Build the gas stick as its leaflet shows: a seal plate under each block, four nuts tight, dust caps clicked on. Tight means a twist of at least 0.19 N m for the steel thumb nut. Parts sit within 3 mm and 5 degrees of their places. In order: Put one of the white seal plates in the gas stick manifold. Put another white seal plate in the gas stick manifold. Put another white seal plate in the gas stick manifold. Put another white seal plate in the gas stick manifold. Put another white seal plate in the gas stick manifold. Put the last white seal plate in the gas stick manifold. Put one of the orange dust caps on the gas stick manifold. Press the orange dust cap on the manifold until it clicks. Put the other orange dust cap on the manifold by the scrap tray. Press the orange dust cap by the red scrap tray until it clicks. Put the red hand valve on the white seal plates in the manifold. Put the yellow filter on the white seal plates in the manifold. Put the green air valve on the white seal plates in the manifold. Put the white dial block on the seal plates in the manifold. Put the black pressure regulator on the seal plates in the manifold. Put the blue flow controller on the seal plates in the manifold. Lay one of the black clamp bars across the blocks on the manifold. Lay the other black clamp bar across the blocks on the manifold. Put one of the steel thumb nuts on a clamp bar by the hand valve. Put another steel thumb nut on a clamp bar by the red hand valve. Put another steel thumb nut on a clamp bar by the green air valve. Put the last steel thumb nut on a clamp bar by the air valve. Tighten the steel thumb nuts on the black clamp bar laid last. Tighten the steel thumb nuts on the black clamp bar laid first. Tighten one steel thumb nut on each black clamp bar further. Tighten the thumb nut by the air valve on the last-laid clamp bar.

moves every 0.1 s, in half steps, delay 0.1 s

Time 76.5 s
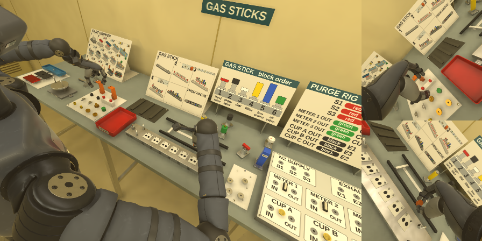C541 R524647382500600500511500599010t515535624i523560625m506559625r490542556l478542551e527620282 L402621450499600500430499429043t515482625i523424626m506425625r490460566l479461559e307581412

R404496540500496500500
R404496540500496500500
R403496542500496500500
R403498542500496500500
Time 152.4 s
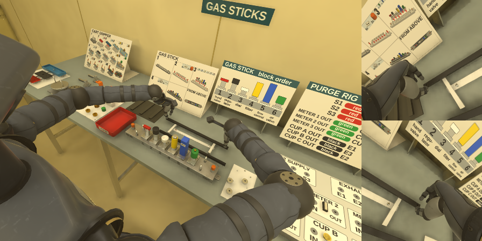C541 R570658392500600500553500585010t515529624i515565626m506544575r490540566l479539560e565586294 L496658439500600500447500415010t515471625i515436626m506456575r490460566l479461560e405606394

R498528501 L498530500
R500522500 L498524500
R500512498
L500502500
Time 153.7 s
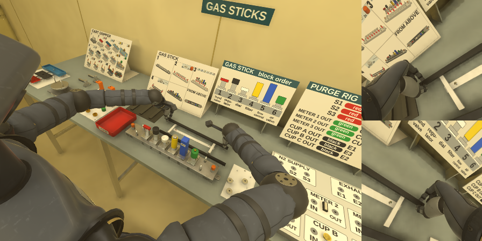C541 R570663392500600500553500585002t515534624i516558625m506544572r490540564l479539558e564589295 L496663439500600500447500415002t515466624i516442625m506456572r490460564l479461558e406608393

R500474500t502521492i503481492m500500497r500500497l501501497e500482500 L500474500t502479492i503519492m500500497r500500497l501499497e498494501
R498470500m500500497r500500497 L500470498m500500497r500500497e497486503
R498474500i504480492m500500497r500500497l500500498 L499474498i502520491m500500497r500500497l500500498e497482505
R500484500m500500497r500500497l500500498 L500484500m500500497r500500497l500500498
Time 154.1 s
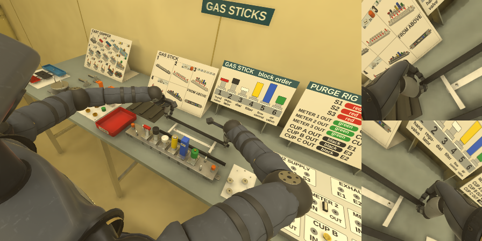C541 R570658392500600500553500585001t515535624i516558625m507544569r490540561l479540555e565586294 L496658439500600500447500415001t516465624i519442625m506456569r490460561l479460555e405606394

hold
Rm500500497r500501497l500501498 Lt501480492m500500497r500499497l500499498
hold
R492496498i499479491m500500497l500501498 L499498494m500500497l500499498
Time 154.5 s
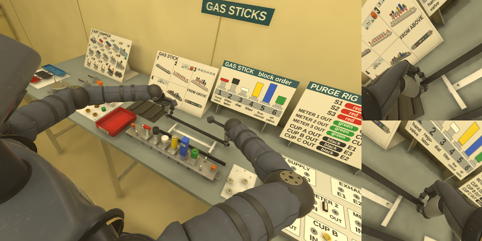C541 R570658392500600500554500584001t516535624i520558626m507544566r491541558l479541553e565585294 L495657440500600500448500415001t517465624i522442626m506456565r490459558l479459553e405605394

R479490487t501520493r499501499 L486492480
R461484474500498500500 L467484465t502480492m500499498r500499499
R444476458t504520492i504480491m500501498r499501499l500501499 L444476449
R429470444500498500500e516480459 L431472438
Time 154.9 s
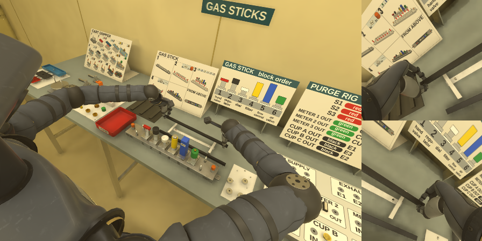C541 R565656388500600500553500585001t514535624i516558625m507544564r490542557l478541552e566584292 L490655435500600501448500415001t518465624i522442626m506456563r490459557l478459551e400605395

R424468438e513478462 L426470433498500500500r499499499
R424468440500498502500e510480467 L426468431498498500500
R424470440500496502500e507480471 L428470433
R429474446 L435474439e434484490
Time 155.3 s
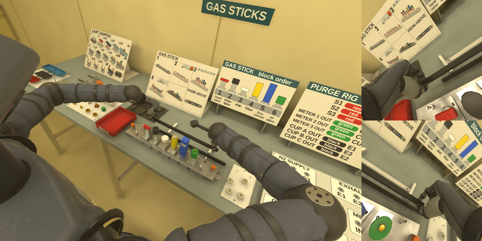C541 R550649375500600500552500585001t516535624i519558626m507545562r490542556l478542551e569580283 L474649421500600501449501414001t518465624i522442626m506455563r490458556l478459551e382603395

R450492461 L455492456e455488491
R474510481 L478510474t503480493i498521491r500499500
R489514495 L495514488
Rt503519493i501479491r500501499
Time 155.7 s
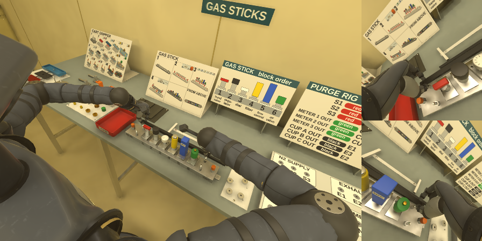C541 R541648368500600500552500586001t517536624i519558626m507545562r490542556l478542551e570578280 L466648413500600500448500414002t516466624i516443625m506455563r490457556l478459551e371602393

Lt505479492i503518492
hold
R494498499i493478490
R495502497 L501500496500500498500
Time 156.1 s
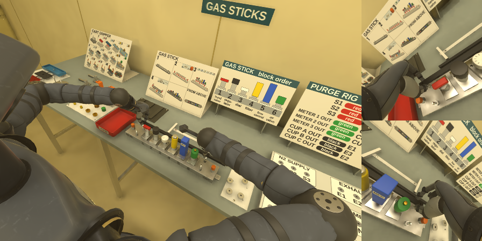C541 R541648368500600500552500585002t518534624i527557625m507545562r490543556l478542551e570578280 L465648413500600500448500414002t515466624i516443625m506455563r490457556l478459551e371602393

R493506494502500499500t502521492 L501504496502500499500
R497508495t506521492i498480491 L499506498
R499508498 L498508500
R500508498 L500510500
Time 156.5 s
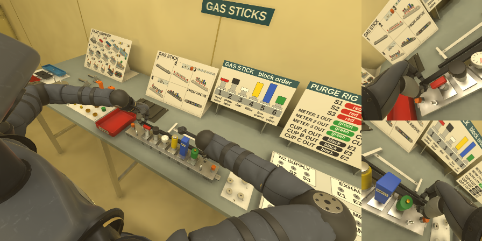C541 R540650367501600501552499585002t515534624i516557625m507545562r490543556l478542551e570580280 L465650412500600501448501414002t516466624i516442625m506455563r490457556l478459551e371603392

R500510500t508521492i503482493 L500510500500500500500
L500506500
hold
L500504500
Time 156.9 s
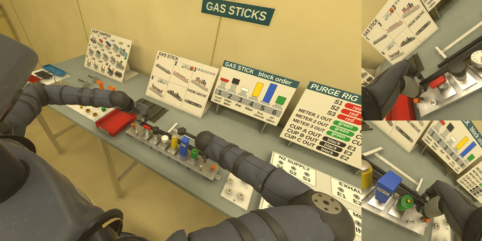C541 R540650367501600501552498586002t516534624i516558625m507545562r490543556l478542551e570580280 L465651412501600501448502415002t516465624i516442625m506455563r490457556l478459551e371603392

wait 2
R502504500 L500502502
R501504502
hold
R500504500 L500500502
L498498500
R499504498
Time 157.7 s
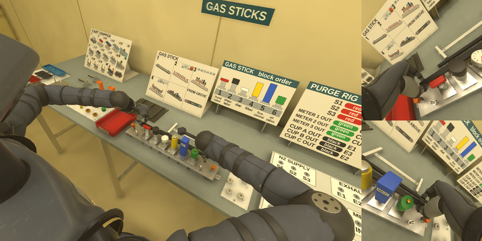C541 R540650367501600501552499586002t516534624i516558625m507545562r490543556l478542551e570580280 L465651412501600501448501415002t516465624i516442625m506455563r490457556l478459551e370603392

R501504496 L500498498
Lt503479492
R503504497 L502500499
L504500499
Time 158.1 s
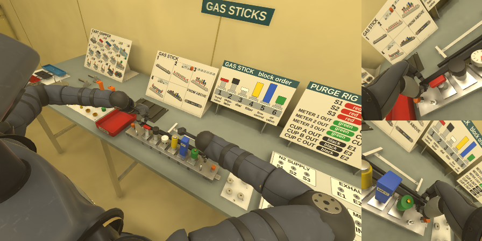C541 R540650367501600501552498586002t516535624i516558625m507545562r490543556l478542551e570580280 L465651412501600501448501415002t516465624i516442625m506455563r490457556l478459551e371603392

R504504499 L504500501
R504504501
R502504500 L500500500
R500506500
L500502500
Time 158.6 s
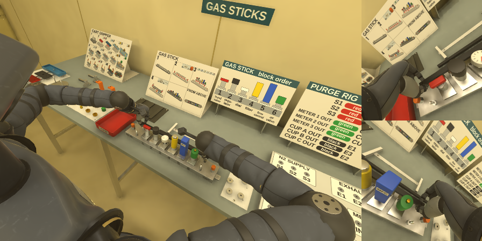C541 R540650367501600501552499586002t517534624i516558625m507545562r490543556l478542551e570580280 L465651412501600501448501415002t515465624i516442625m506455563r490457556l478459551e371603392

hold
hold
hold
R500498500 L500490500
R500490500 L500484500
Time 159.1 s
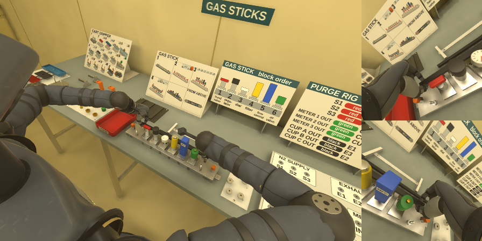C541 R540650367501600501552498586002t517534624i516558625m507545562r490543556l478542551e570580280 L465651412501600501448501415002t515465624i516442625m506455563r490457556l478459551e371603392

R500490500t505521492i503481492 L500486500
hold
hold
hold
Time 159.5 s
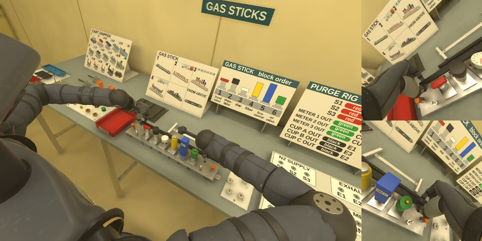C541 R540649367501600501552499586002t516535624i516558625m507545562r490543556l478542551e570579280 L465649412500600501448501415002t516465624i516442625m506455563r490457556l478459551e371602392

R499500498
R499502496 L500502500
R499504496 L498504500
R499506498 L498506500
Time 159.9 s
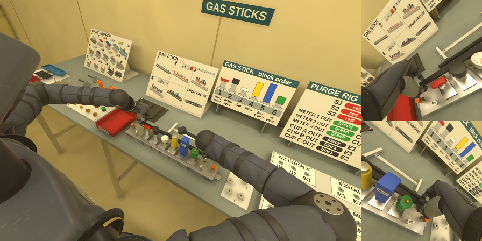C541 R540649367501600501552499585002t516535624i516558625m507545562r490543556l478542551e570580279 L465649412501600501448501415002t516465624i516442625m506455563r490457556l478459551e371603392

R499508498 L498508500
R499510498 L500508500
R500508498 L500506500
hold
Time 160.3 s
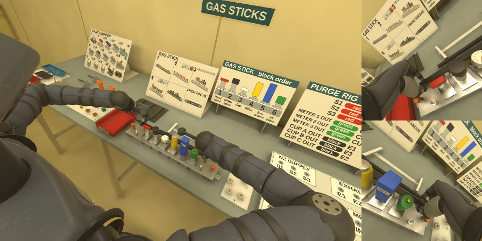C541 R540650367501600501552498585002t516535624i516558625m507545562r490543556l478542551e570580280 L465651412501600501448501415002t516465624i516442625m506455563r490457556l478459551e371603392

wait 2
R500504500 L500498500
L500496502
hold
R498504500 L498498501
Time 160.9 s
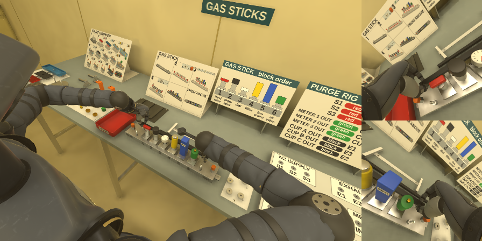C541 R540650367501600501552498585002t516535624i516558625m507545562r490543556l478542551e570580280 L465651412501600501448501415002t516465624i516442625m506455563r490457556l478459551e371603392

R497504497 L498500500
L499500498
R499504496
R501504494 L501498496
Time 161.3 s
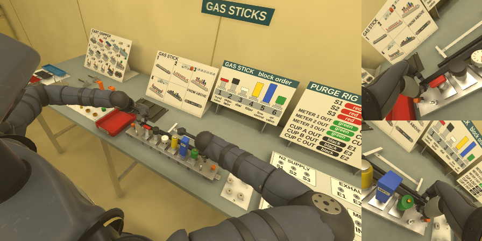C541 R540650367501600501552498585002t516535624i516558625m507545562r490543556l478542551e570580280 L465651412501600501448501415002t516465624i516442625m506455563r490457556l478459551e370603392

Lt502480492i503519492
R503504497 L502498499
L504498501
R502504499
L500502500
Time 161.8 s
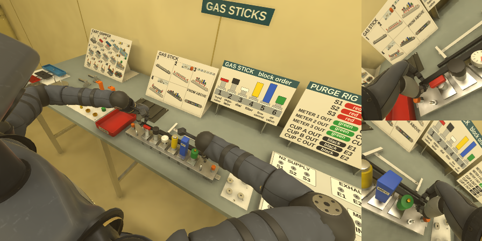C541 R540650367501600501552498586002t516535624i516558625m507545562r490543556l478542551e570580279 L465651412500600501448501414002t515465624i516442625m506455563r490457556l478459551e371603392

R499506498 L498502500
Rt504520493
hold
hold
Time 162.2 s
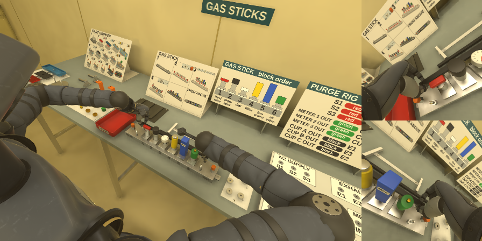C541 R540650367501600502552498585002t516535624i516558625m507545562r490543556l478542551e570581279 L465651412501600501448501415001t515465624i516442625m506455563r490457556l478459551e371604392

R500498498 L500492500
R500490498 L500484500
R500490498 L500486500
L498494500
hold
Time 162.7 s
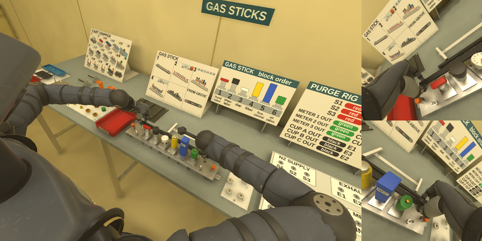C541 R540649367501600501552499585002t516535624i516558625m507545562r490543556l478542551e570580279 L466649412501600501448501415001t515465624i516442625m506455563r490457556l478459551e371603392

hold
hold
R499502498 L498502500
R499504498 L498504500
R500506498 L498506500
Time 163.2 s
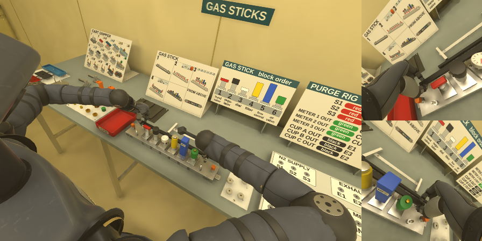C541 R540649367501600501552499585002t516535624i516558625m507545562r490543556l478542551e570580279 L465649412501600501448501415001t515465624i516442625m506455563r490457556l478459551e371603392

R500510498 L498508500
R500510498 L498508500
R500508498 L500506500
L500502500
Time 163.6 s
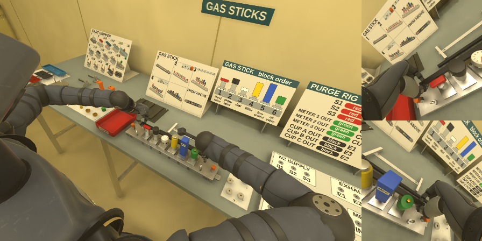C541 R540650367501600501552498585002t516535624i516558625m507545562r490543556l478542551e570581279 L465651412501600501448501415001t515465624i516442625m506455563r490457556l478459551e371604392

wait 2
R500506500 L500498502
R500504500 L501496502
L500496502
R498504500 L498498501
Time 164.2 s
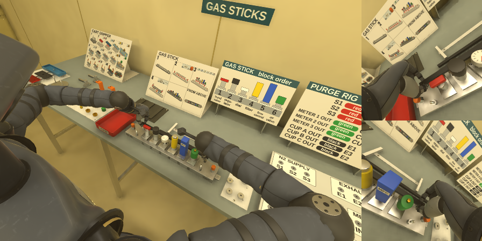C541 R540650367501600501552498585002t516535624i516558625m507545562r490543556l478542551e570581280 L465651412501600501448501415001t515465624i516442625m506455563r490457556l478459551e371604392

R497504497 L498500500
L499500498
R499504496
R501504494 L500498498
hold
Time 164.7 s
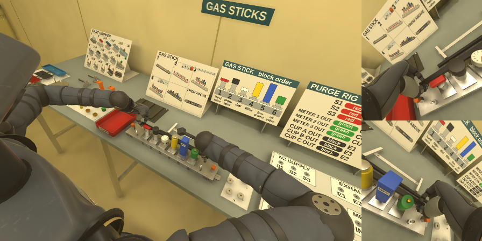C541 R540650367501600501552498585001t516535624i516558625m507545562r490543556l478542551e570581279 L465651412501600501448501415001t515465624i516442625m506455563r490457556l478459551e370604392

R503504497 L502498499
L502500500
R502504499
R500506500
R499508498 L498502500
hold
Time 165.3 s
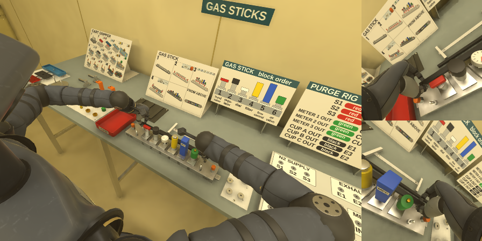C541 R540650367501600501552498585001t516535624i516558625m507545562r490543556l478542551e570581279 L465651412501600501448501414001t515465624i516442625m506455563r490457556l478459551e371604392

hold
hold
R500498498 L500490500
R500492498 L500484500
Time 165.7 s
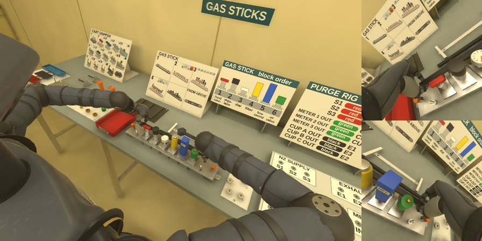C541 R540650367501600501552498585001t516535624i516558625m507545562r490543556l478542551e570581279 L465651412501600501448501415001t515465624i516442625m506455563r490457556l478459551e371604392

R499492498 L500486500e499486504
R499494498e500490498
hold
hold
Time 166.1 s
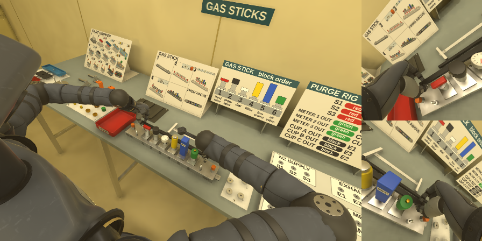C541 R540649366501600501552499585001t516535624i516558625m507545562r490543556l478542551e570580279 L465649412501600501448501414001t515465624i516442625m506455563r490457556l478459551e371602392

hold
R501498502 L498502500
R502500507498498500500 L498504500498498500500
L498504501
R501504502 L500504502500498498500
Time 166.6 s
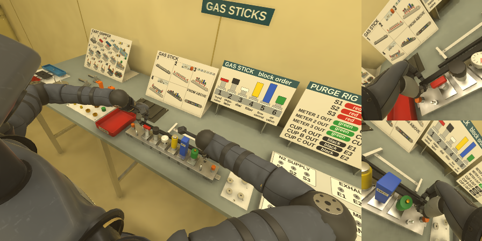C541 R540649367501600500551499586002t516535624i516558625m507545562r490543556l478542551e570579280 L465649412501600500449501414001t515465624i516442625m506455563r490457556l478459551e370602392

R502508500 L500508500
R500510498 L500510498500500500500
hold
R500500500t503520492i503480491
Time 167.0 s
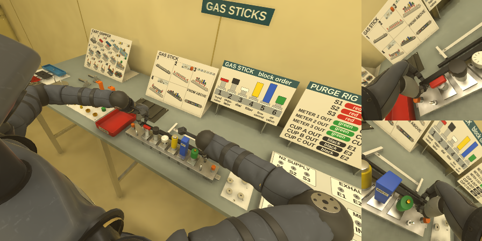C541 R540651367501600500551499586002t516535624i516558625m507545562r490543556l478542551e570580280 L465651412501600501449501414001t515465624i516442625m506455563r490457556l478459551e370603392

hold
hold
hold
R500510500 L498510500
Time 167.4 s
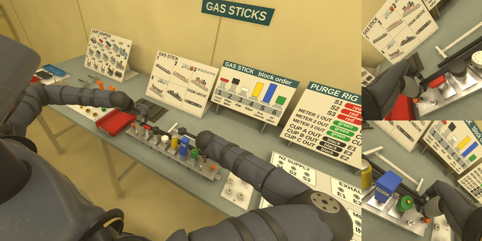C541 R540651367501600500551499586002t515535624i516558625m507545562r490543556l478542551e570580280 L465651412501600501449501414001t515465624i516442625m506455563r490457556l478459551e370603392

R500520500 L498520500
R500522498 L500524500
R500520498t503516495i503485495 L500520500t502485495i503515495
R500512498t501505499i501495499 L500510500t501495499i501505499
